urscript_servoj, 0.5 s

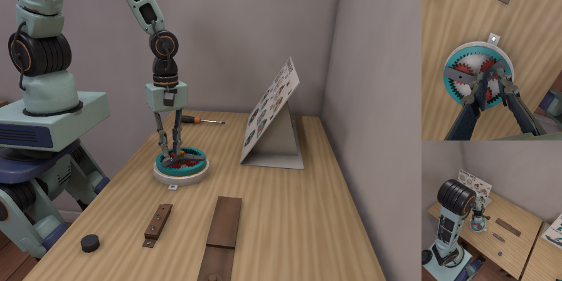R joints 18 21 26 138 -21 25 -102, 344 32 91, 0 0 -100, -79 -61 0, 20. Torso joints 355. Base. Camera 600 -701 466, -17 89 -42, 98 19 -1
servoj([0.3163, 0.3583, 0.4518, 2.4149, -0.3730, 0.4285, -1.7716])
rq_move(218)
set_torso([0.355])
set_base([0.000, 0.000, 0.0000])

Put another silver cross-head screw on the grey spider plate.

servoj([0.3789, 0.3641, 0.4256, 2.4066, -0.3552, 0.4261, -1.7840])
